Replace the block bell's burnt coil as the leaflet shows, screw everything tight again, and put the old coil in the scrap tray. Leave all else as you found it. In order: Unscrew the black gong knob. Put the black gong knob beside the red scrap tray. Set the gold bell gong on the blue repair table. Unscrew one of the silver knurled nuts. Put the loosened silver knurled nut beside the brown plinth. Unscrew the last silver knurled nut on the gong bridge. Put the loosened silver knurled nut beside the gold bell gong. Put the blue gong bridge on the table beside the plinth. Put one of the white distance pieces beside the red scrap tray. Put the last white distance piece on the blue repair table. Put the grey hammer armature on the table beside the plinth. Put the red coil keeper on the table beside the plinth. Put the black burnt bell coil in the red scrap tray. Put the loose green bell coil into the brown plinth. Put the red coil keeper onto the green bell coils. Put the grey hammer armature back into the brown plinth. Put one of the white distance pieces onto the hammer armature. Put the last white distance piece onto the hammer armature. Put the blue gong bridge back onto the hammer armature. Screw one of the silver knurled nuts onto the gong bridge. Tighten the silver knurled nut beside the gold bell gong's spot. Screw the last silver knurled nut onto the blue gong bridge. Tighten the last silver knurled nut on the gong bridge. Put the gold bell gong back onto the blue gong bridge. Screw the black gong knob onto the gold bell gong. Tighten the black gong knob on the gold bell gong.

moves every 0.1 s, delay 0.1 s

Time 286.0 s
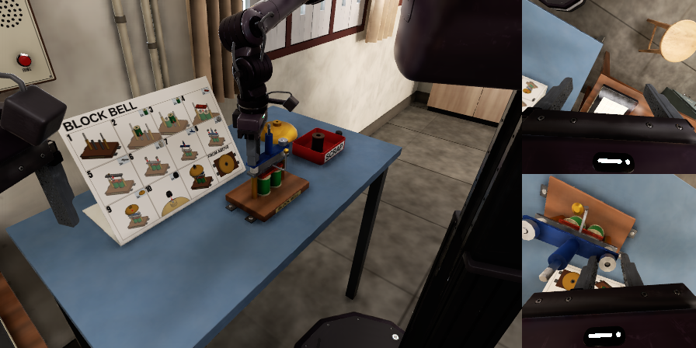C534 R496606423500600500481500402035e534513482 L446559300500600500471500404110e509456274

hold
hold
hold
hold
R501499501500475500500
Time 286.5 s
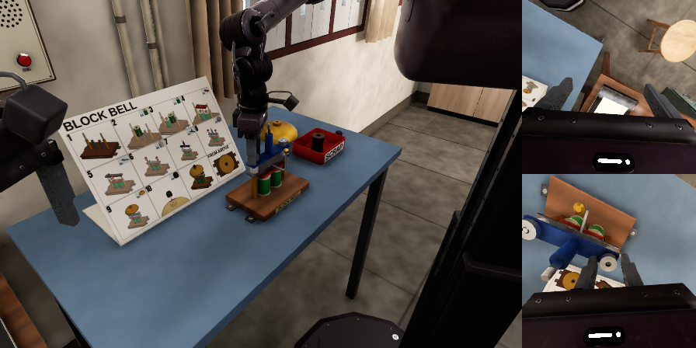C534 R496606423500600500481500402035e534513482 L446559300500600500471500404110e509456274

R501499502500451500500
R501499502500443501500e494488499
R502500501500442500500
R501499501500441500500
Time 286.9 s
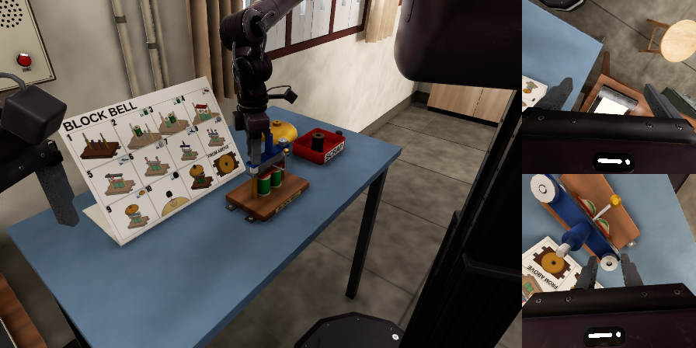C534 R496606424500600500538500408035e533510482 L446559300500600500471500404110e509456274

R501499500500442500500e492486496
R501500500500442500500
R501500500500442500500
R501499501500442500500e493485496
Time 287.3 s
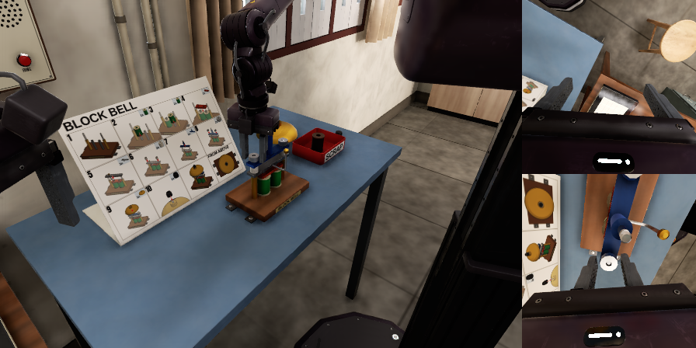C534 R496606423500600500596500471035e530504481 L446559300500600500471500404110e509456274

R501499501500442500500
R501499500500442500500
R502499500499442500500e493483494
R502499500499442500500
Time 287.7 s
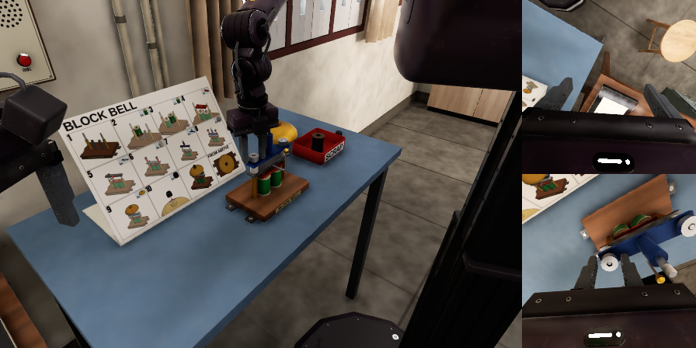C534 R496606424500600501583499556035e527498479 L446559300500600500471500404110e509456274

R501499501500442501500
R502500501500442500500
R502500501500442500500e496493495 Le496500503
R502500501500442500500e500501500 Le496500503
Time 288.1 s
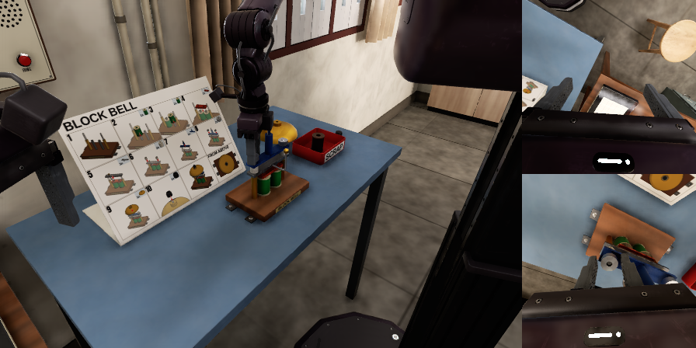C534 R496606423500600500509500600035e524491476 L446559300500600500471500404110e509456274

R502500500499442500500
R502499501499442500500e499499499
R501499501500442500500e499500500
R502499501500442500500e499502499
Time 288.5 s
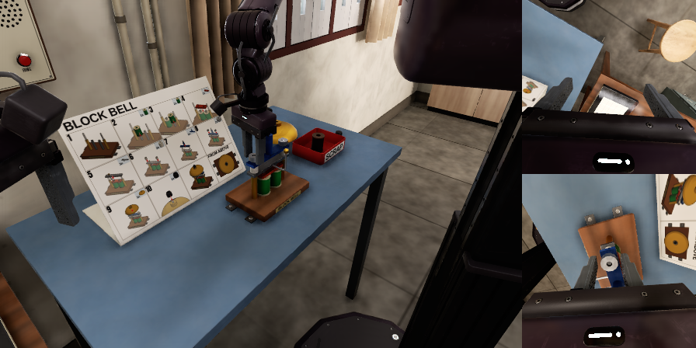C534 R496606424500600500428500570035e524490476 L446559300500600500471500404110e509456273

R501499500500442500480e499502500
R501500500500442500500e498499498
R501500501500446500500
R501499501500466500500
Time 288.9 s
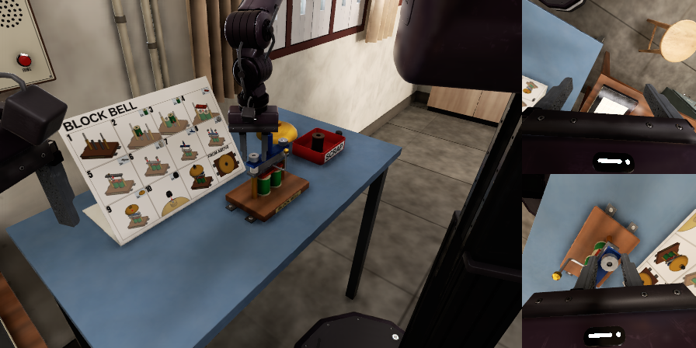C534 R496606423500600500401500489035e524491475 L446559300500600500471500404110e510456273

R501499500500492500500
R502499500500522500500
R502499500499545500500
R502499500499554500500
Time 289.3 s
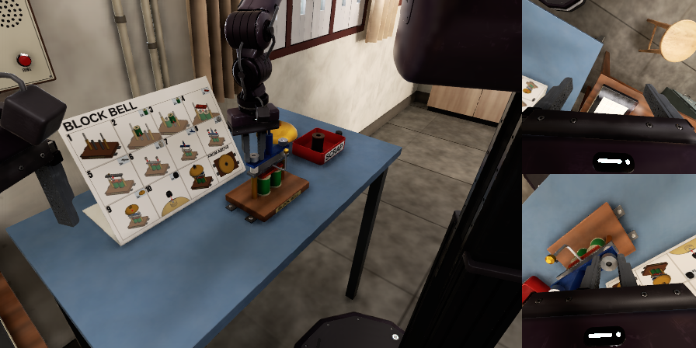C534 R496606424500600501404500474025e523490475 L446559300500600500471500404110e509456273

R502499500500556500500
R502499500500555500500
R502499500500555500500
R502499500500556500500
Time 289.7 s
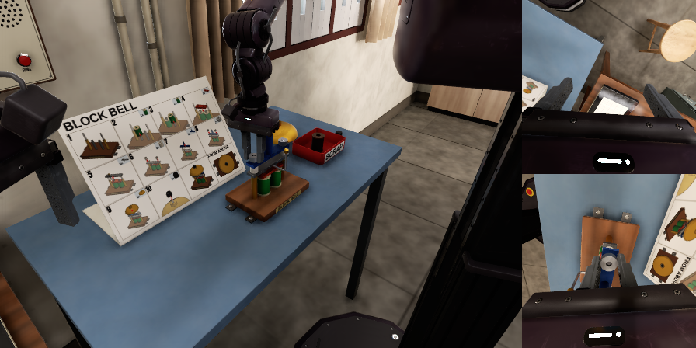C534 R496606424500600500416500554025e527497479 L446559300500600500471500404110e510456273

R501499501500556500500e504512502
R501500501500555500500
R501500501500555500500
R501500501500555500500
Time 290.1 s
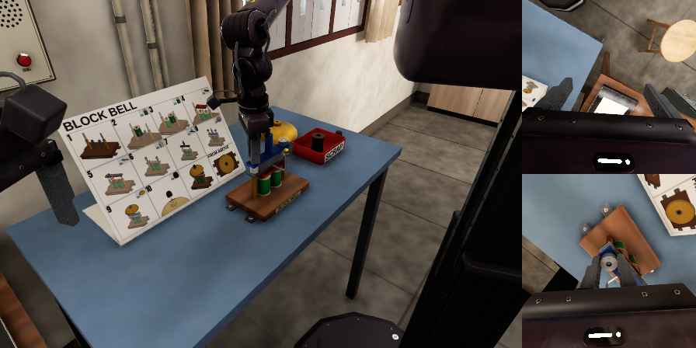C534 R496606424500600500484500599025e529503481 L446559300500600500471500404110e509456273

R501500501500555500500
R501499500500555500500
R501499500501555500500e502510499
R501499500500556500500
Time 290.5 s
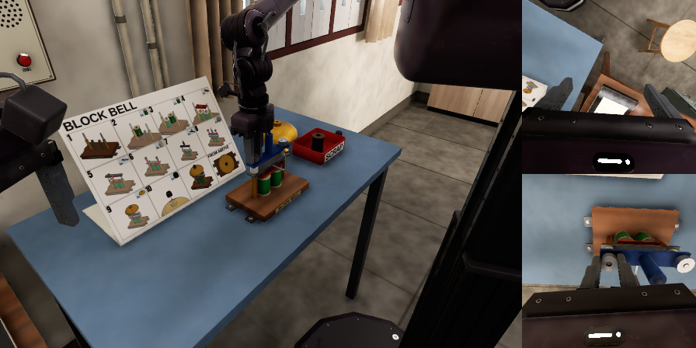C534 R496606424500600500563500578025e532509482 L446559300500600500471500404110e509456273

R501499501500556500500e499501498
R501499501500555500500
R501499501500555500500e497497498
R501499501500555500500
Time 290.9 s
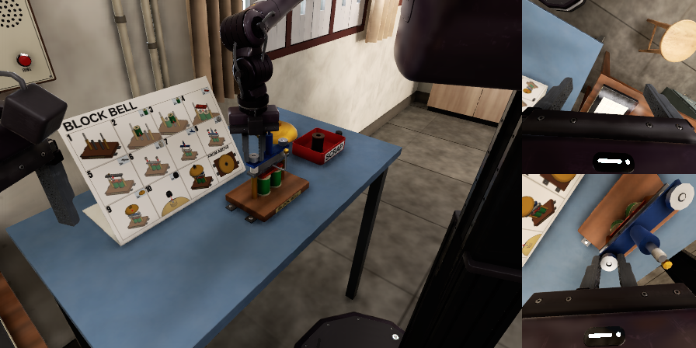C534 R496606424500600500600500504025e533511482 L446559300500600500471500404110e509456273

R501499501500555500500e499500499
R501499501500556500500e498499498
R501499501500556500500e498499498
R501499501500555500500e498498499
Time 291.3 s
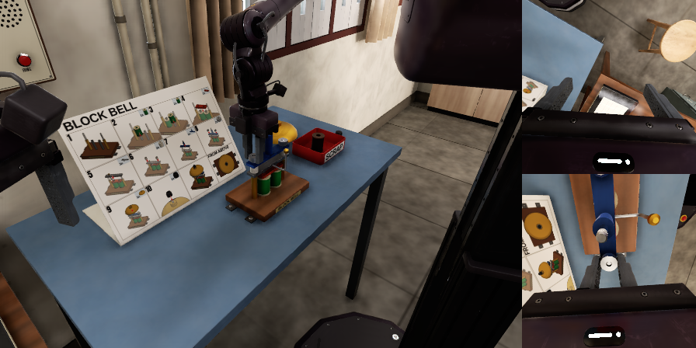C534 R496606424500600500570500428025e533511482 L446559300500600500471500404110e509456274

R501499501500555500500
R501499501500555500500e503508500
R501499501500553500514
R501499501500537500511
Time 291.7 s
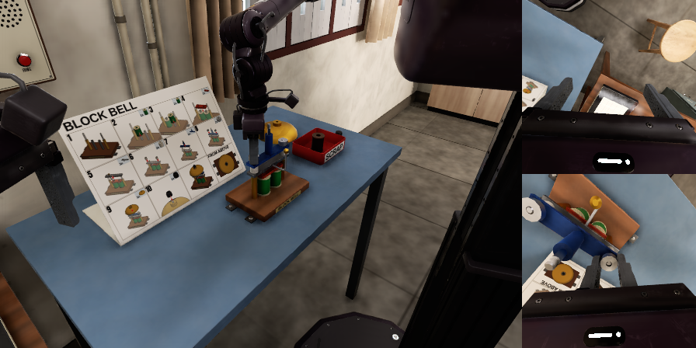C534 R496606424500600500493500400025e533512482 L446559300500600500471500404110e509456274

R501499501500520500500
R501499501500508500500
hold
R502500500
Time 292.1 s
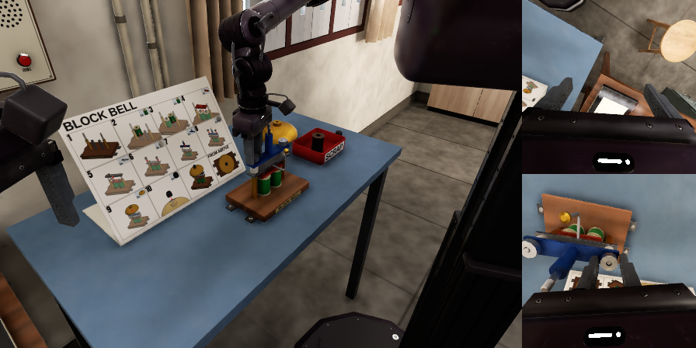C534 R496606424500600500456500410038e534515482 L446559300500600500471500404110e509456274

hold
hold
hold
R502499500500476500500
R502498500500453500500e494489499
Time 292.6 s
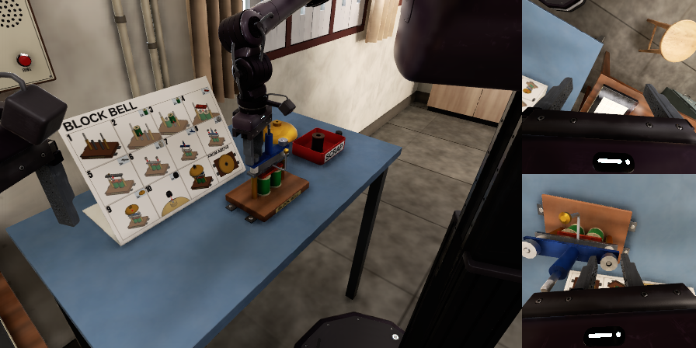C534 R496606424500600500457501410036e534515482 L446559300500600500471500404110e509456273

R501498500499445500500
R501499501499444500500
R502500501500444500500e493487498
R502499501500444501500
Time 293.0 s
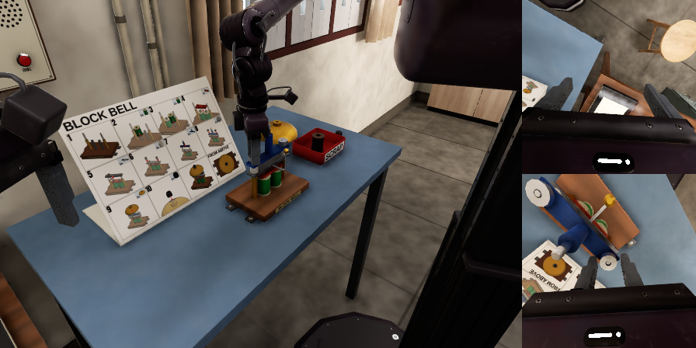C534 R496606423500600500532500405036e533510482 L446559300500600500471500404110e509456273

R502499500500444500500
R501499500500444500500e492486495
R501499501500444500500
R501499501500444500500
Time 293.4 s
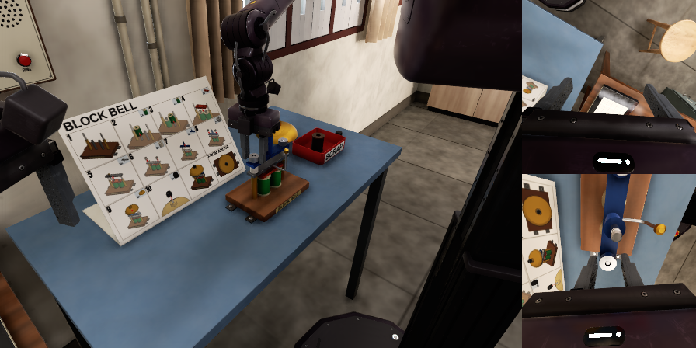C534 R496606423500600500593500462036e530504481 L446559300500600500471500404110e509456274

R502500500500444500500
R502499501500444501500e493486494
R502499501499444500500
R501499501500444500500e493485493
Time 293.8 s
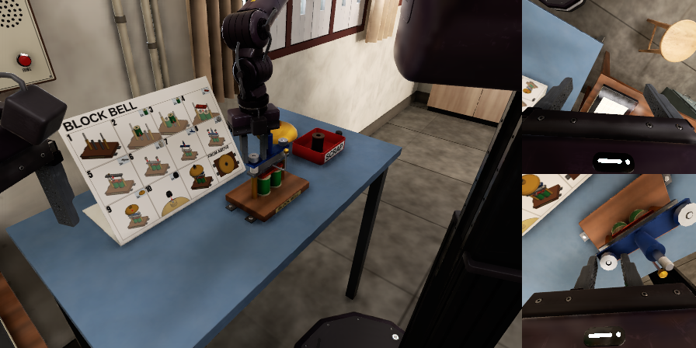C534 R496606423500600500589500546036e527499479 L446559300500600500471500404110e509456274

R501500500500444500500
R501500500500444500500
R501500501500444500500e496493496 Le497500504
R501499501499444500500e498496498
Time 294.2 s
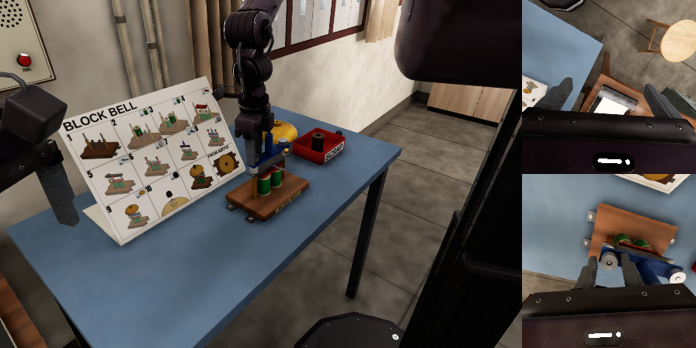C534 R496606423500600500524500597036e524492476 L446559300500600500471500404110e509456274

R502499501499444500500e499499499 Le497502503
R502499501500444500500e500501500 Le496500502
R501499501500445500500e498499499
R501500500500445500500e499501499 Le496501503
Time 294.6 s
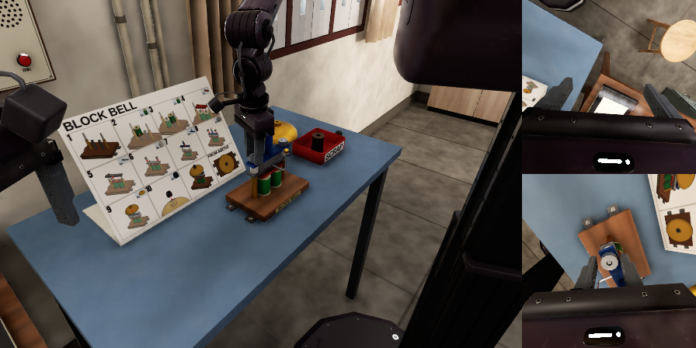C534 R496606424500600500442500581036e524491476 L446559300500600500471500404110e509456274

R501500500500444500500e498499499
R502499500499443500480e499499499
R502499500499444500500e499500500
R501499501500448500500e499501500
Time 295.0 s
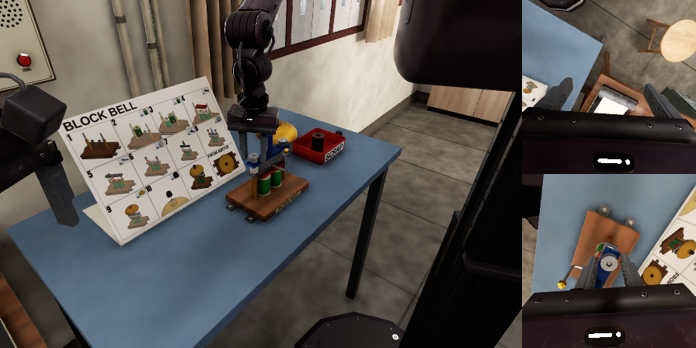C534 R496606423500600500401500510036e524491475 L446559300500600500471500404110e509457273

R501499501500468500500
R502500501500492500500
R502500501500521500500
R501500501500545500500
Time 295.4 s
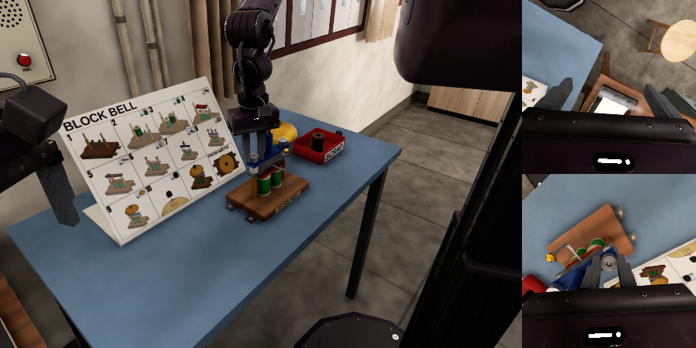C534 R496606423500600500407500463024e524491476 L446559300500600500471500404110e509457273

R502500501500554500490
R502500501500555500500
R502500501500556500500
R502500501500555500500
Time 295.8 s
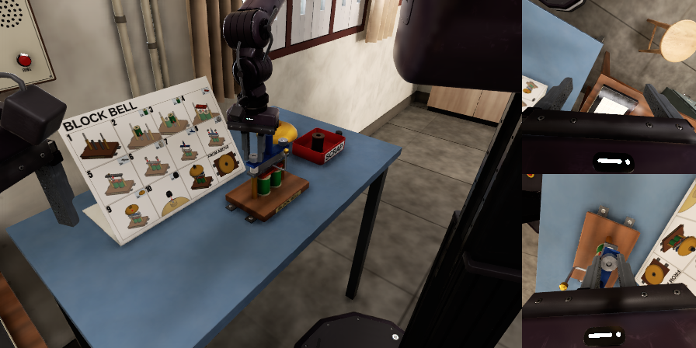C534 R496606423500600500407500536023e527497479 L446559300500600500471500404110e510457273

R502500501500555500500
R502500501500555500500e502508500
R503500501500555500500
R503500500500556500500
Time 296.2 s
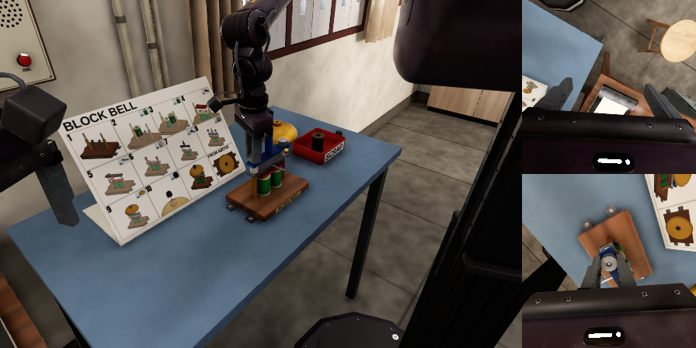C534 R496606424500600500465500594023e529502481 L446559300500600500471500404110e510456273

R503500500500556500500
R503500500500555500500e503511500
R503500500500555500500
R503500499500555500500
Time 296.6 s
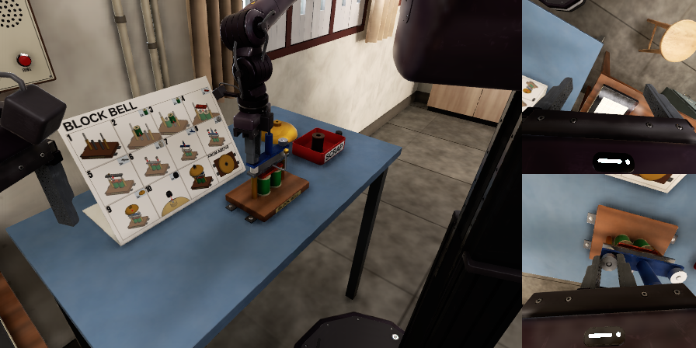C534 R496606424500600500547500588023e531508482 L446559300500600500471500404110e509456273

R503500499500555500500e502508499
R503500499499555500500e500502499
R503500499499555500500e498499498
R502500499499555500500
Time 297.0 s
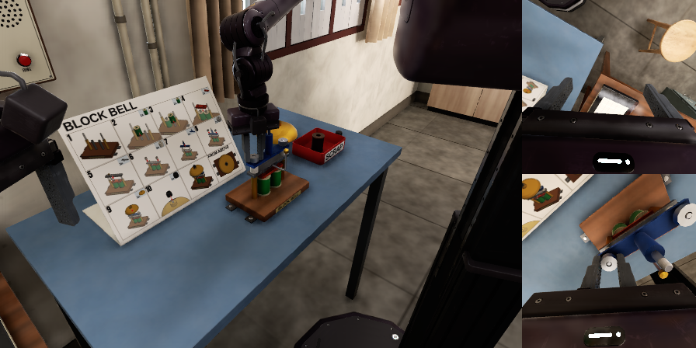C534 R496606424500600500597500524023e533511482 L446559300500600500471500404110e509456273

R502500499499555500500e498499498
R502500499499555500500
R501500499500555500500e498500498
R501500499500555500500e498500498
